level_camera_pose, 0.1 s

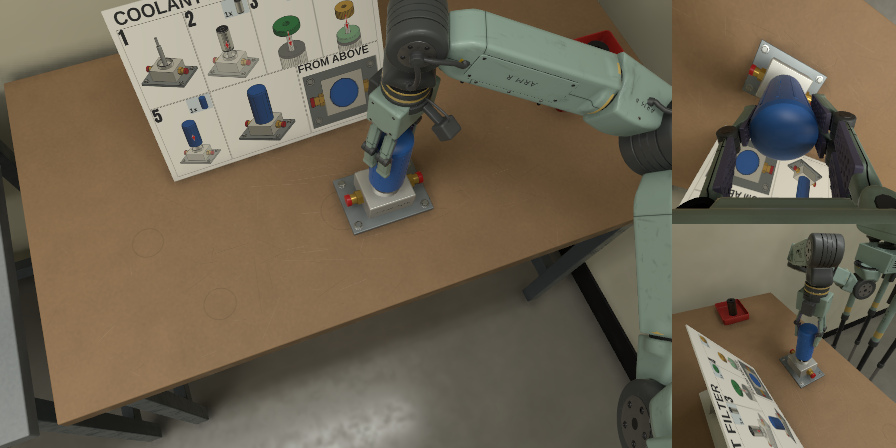R 94 717 430, 0 100 0, -68 0 -74, 58. Base. Camera 883, 1 92 39, 100 -1 0
R524679358500600500432500426058 B500500500

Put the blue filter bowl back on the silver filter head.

R524682358500600500432500426048
